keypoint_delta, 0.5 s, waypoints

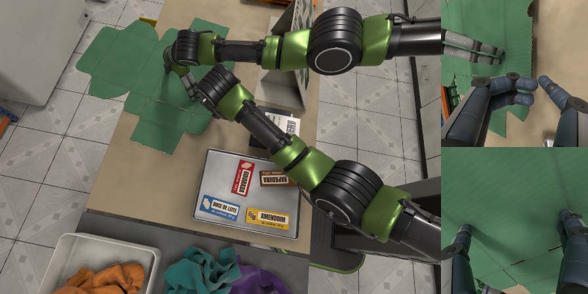R -104 711 497, 0 100 -1, 71 0 -70, 126, tips 0 -75 145, 12 74 147, -12 74 147. L 3 662 381, -31 83 47, 78 50 -38, 11, tips 0 46 146, 12 18 116, -12 18 115. Base. Camera 727, 5 94 34, 100 -5 0

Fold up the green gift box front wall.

R504516498508500493497499506t500504501i500496502m500497501 L499525499477489510484490503t500500500i500500500m500500501 B500500500
